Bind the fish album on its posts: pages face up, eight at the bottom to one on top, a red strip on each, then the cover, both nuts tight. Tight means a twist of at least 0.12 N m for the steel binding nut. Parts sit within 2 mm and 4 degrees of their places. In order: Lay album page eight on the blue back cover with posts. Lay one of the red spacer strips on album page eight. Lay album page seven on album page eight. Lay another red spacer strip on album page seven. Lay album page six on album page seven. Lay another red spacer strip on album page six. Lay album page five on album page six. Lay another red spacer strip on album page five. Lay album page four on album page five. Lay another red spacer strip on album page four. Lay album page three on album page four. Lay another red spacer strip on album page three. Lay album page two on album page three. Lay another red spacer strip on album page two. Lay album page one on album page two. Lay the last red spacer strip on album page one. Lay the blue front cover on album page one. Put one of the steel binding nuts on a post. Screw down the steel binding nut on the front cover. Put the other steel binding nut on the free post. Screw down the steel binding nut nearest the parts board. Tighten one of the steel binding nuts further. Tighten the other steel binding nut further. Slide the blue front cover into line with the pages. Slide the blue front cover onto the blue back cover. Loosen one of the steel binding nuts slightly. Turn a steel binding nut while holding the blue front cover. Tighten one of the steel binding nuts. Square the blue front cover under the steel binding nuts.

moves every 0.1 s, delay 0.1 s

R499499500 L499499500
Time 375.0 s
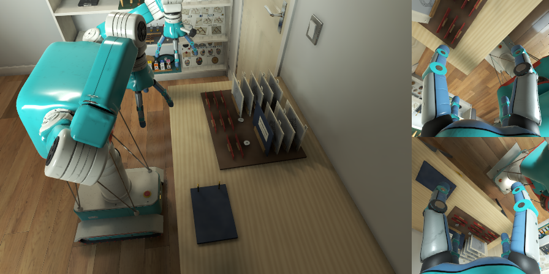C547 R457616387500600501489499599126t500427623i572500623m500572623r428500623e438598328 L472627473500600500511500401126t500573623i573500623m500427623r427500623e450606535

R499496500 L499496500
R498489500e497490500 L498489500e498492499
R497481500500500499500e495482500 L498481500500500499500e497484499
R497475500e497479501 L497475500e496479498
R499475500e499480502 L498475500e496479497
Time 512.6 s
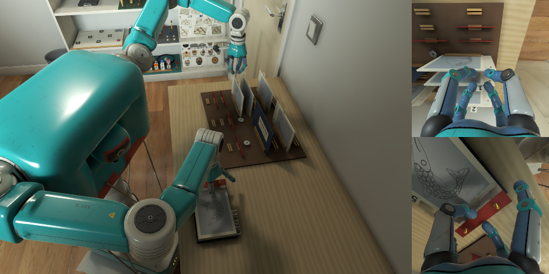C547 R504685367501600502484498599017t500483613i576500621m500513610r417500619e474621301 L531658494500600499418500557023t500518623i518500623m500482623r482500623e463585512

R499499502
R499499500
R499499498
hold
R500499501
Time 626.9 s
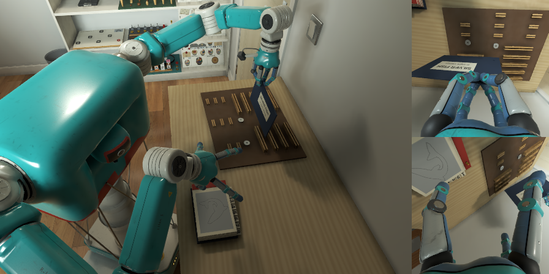C547 R511641351556571544563430533126t500427623i593500611m500573623r404500609e458637268 L547632435494600498416496554002t500507622i508500622m500492623r492500622e503598488

Ri502500498 L477503452493491515500
Ri502500498 L477504452493490516500
Ri502500498 L477503451493490515500
Ri502500498 L477503451492490515500
L477503452492490515500
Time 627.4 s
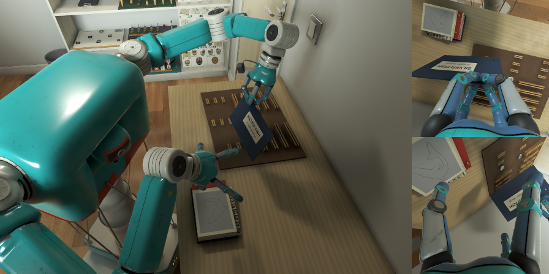C547 R511641351556571544563430533126t500427623i591500613m500573623r404500608e458636267 L535633408469593482411478539002t500507622i508500622m500492623r492500622e511601476

L477503452493490515500
L477503452493491515500
L477504453493491515500
L481503461494492512500
L485502470495494509500
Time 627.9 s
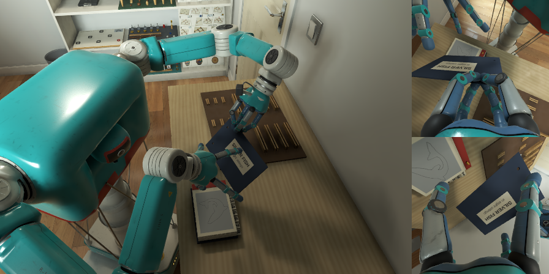C547 R511641351556571544563430533126t500427623i590500614m500573623r404500608e458636267 L522635381449578463414457527002t500507622i508500622m500492623r492500622e517609464

L491500483496496506500
L496499494
hold
L499499500
R499499500
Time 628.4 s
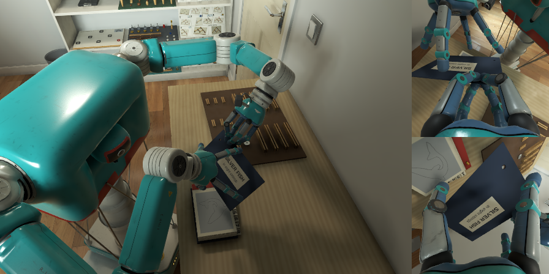C547 R511641351556571544563430533126t500427623i590500614m500573623r404500608e458636267 L517636372444571456417450524002t500507622i508500622m500492623r492500622e518613460

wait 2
Lm500532471r530500475
R501500502500500501500
R505502504500501503500
R507506507500502503500
R509509508499501502500
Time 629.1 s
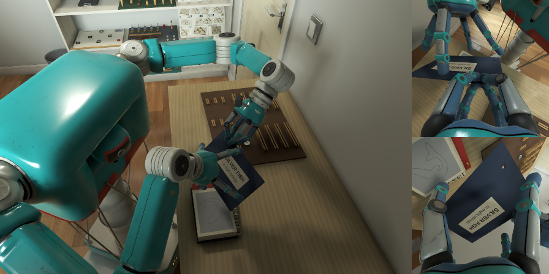C547 R512642351554572544565431533126t500427623i590500614m500573623r404500608e459636268 L518636372445571456417450524002t500507622i508500622m500492623r492500622e518613460

R508508507499500501500t500506500i506500495m500495500
R504505504
R501502502t500505500
Rt500504500m500501499
Rt500501501m500498501
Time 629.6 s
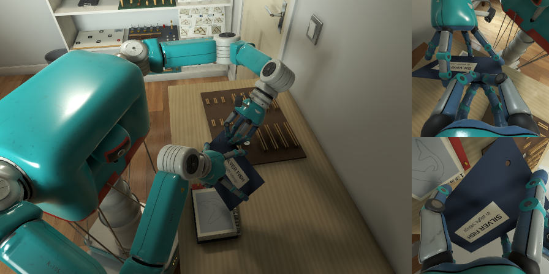C547 R515646354553573543566433533124t500432623i595500610m500569623r404500608e461637272 L518636372445571456417450524002t500507622i508500622m500492623r492500622e518613460

Rt500503502i499500501m500492503r503500503
Ri497500503r504500504
Rt500504501i496500504m500492502r505500504
Ri496500503m500494501r504500503
Ri497500503r503500502
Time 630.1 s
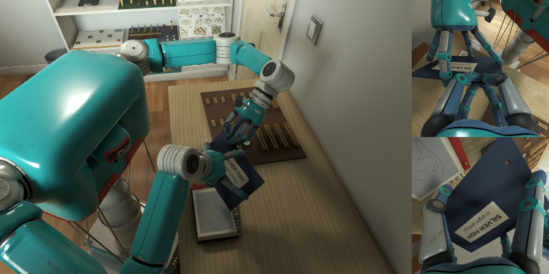C547 R515646354553573543566433533122t500433624i593500612m500568624r408500612e461637272 L518636372445571456417450524002t500507622i508500622m500492623r492500622e518613460

Rr504500503
Rm500494502r505500503 Lt500489493i482500488m500519487r517500489
Lt500501500i499500500m500501500r501500500
Lt500501500i501500500m500499500r499500500
Ri498500502r502500502 Lt500502500i503500500m500497500r497500500
Lt500503499i504500499m500497499r497500499
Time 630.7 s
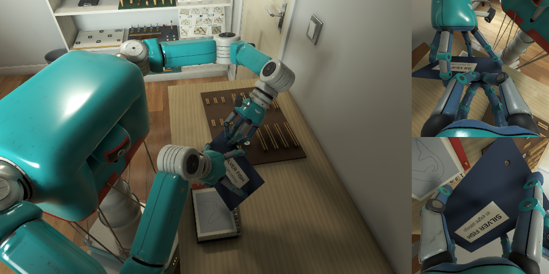C547 R515646354553573543566433533122t500433624i591500613m500568624r414500616e461637272 L518636372445571456417450524006t500509622i509500623m500490623r490500623e518613460

Lt500508500i509500500m500492500r492500500
Ri499500501r501500500 Lt500509500i509500500m500491499r491500500
Rr499500499 Lt500507501i506500501m500492500r492500501
Lt500503501m500497500r497500501
Rr502500501
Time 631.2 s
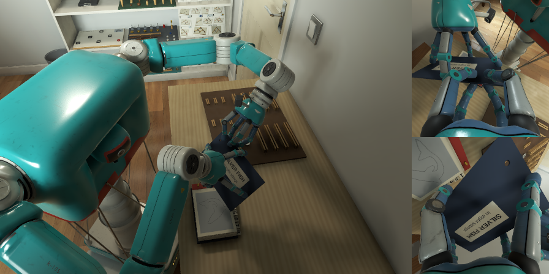C547 R515646354553573543566433533122t500433624i590500614m500568624r414500616e461637272 L518636372445571456417450524024t500518622i518500623m500481622r481500622e518613460

L501496502
L505490506
L512483513
L519477521501500499500
R497501499499501502500 L521482532504499496500
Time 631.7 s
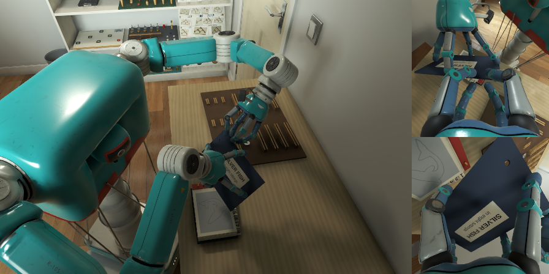C547 R515646354553573542566433533122t500433624i590500614m500568624r414500616e461637272 L521633375445571456417450524025t500519623i519500623m500480623r481500623e518611461

R495506496497503505500 L517497542507498492500
R490513491494506511500 L512512550510495491500t500506500i506500500m500495500r494500500
R485522485490509518500 L508523553514491492500
R482529480487511523500 L506528554517486493500r495500500
R480532478486513525500 L506529553519480493500r498500500e477490539
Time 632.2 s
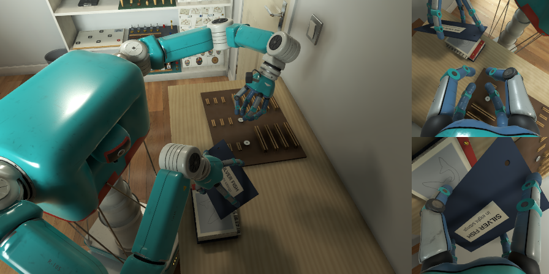C547 R511653350543585531579448532122t500433624i590500614m500568624r414500616e462635272 L530634398458583464410458510032t500523623i522500623m500478623r477500623e512607476

R480534478486513524500 L506529554519476494500
R481536480487511523500e504495503 L505529554518475494500
R485534484490509519500e503496502 L505531553518474493500
R491526489493506512500 L506530553516474492500
R494516495496503506500 L506533551514474491500
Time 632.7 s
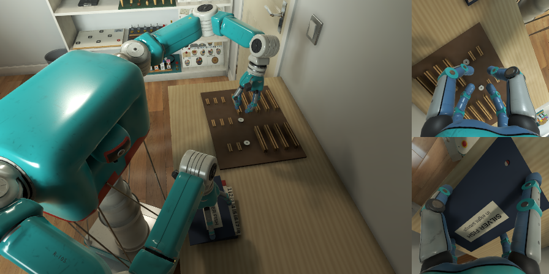C547 R501673338506600503598494519122t500433624i590500614m500568624r415500616e463634275 L534652429481597483413475457036t500525623i525500623m500476623r475500623e499603495

R497507499 L505540549513475491500
L504542538510480492500
R500499500 L502540524506487494500
L501534512503493497500
L500526504
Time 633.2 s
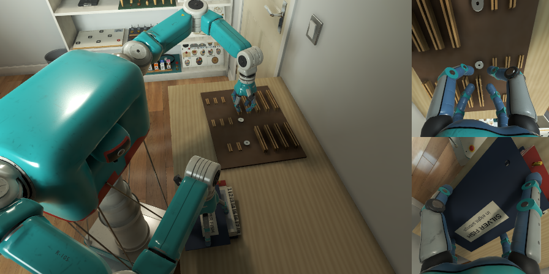C547 R500679336500600500599500516122t500433624i590500614m500568624r415500616e463636276 L537674452499600499436499423036t500525623i525500623m500476623r475500623e489604504

L500516500
L499506500
L499501500
hold
hold
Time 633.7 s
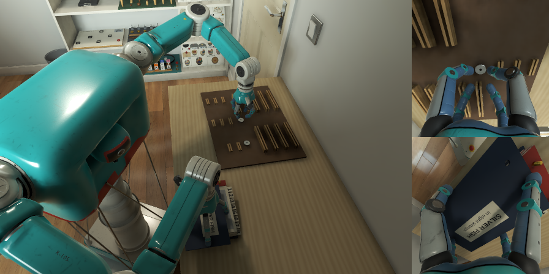C547 R500679336500600500599500516122t500433624i590500614m500568624r415500616e463636276 L537683453500600500438500422036t500525623i525500623m500476623r475500623e490607504

hold
R501498503
R504499507
R508499512500500501500
R510499517
R511500518
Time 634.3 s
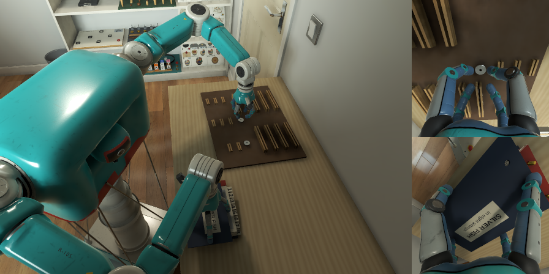C547 R502679339499600500599501516122t500433624i590500614m500568624r415500616e465636279 L537683453500600500438500422036t500525623i525500623m500476623r475500623e490607504

R510500516499499500500
R507499511
R504498506
R501499501
R499500499
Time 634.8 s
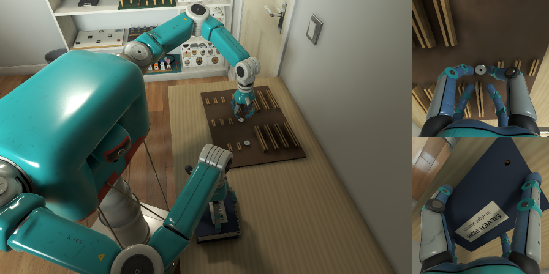C547 R507680346499600499599501517122t500433624i590500614m500568624r415500616e468635287 L537683453500600500438500422036t500525623i525500623m500476623r475500623e490607504

R498500501
R498499504
R500499501
R501499497
R500498499
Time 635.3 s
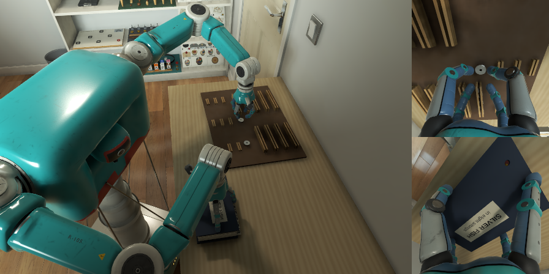C547 R506680347499600499599501517122t500433624i590500614m500568624r415500616e468635287 L537683453500600500438500422036t500525623i525500623m500476623r475500623e490607504

R499498503
R500498502
R501498498
R500499498
R498501501
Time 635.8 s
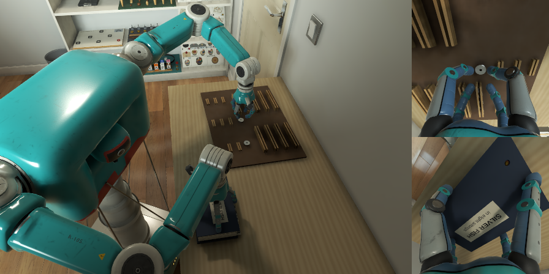C547 R507681346499600499599501517122t500433624i590500614m500568624r415500616e468635287 L537683453500600500438500422036t500525623i525500623m500476623r475500623e490607504

hold
hold
hold
R499500500
R499502500
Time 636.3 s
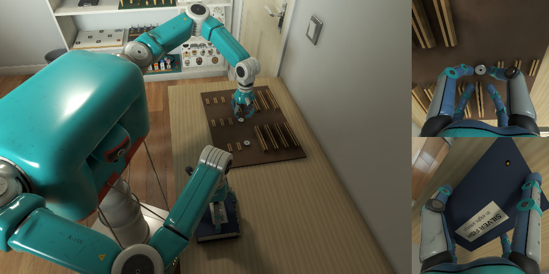C547 R507682346499600499599501517122t500433624i590500614m500568624r415500617e468636287 L537683453500600500438500422036t500525623i525500623m500476623r475500623e490607504

R500502499
R500500498
R500499501
R499499503
R499499500
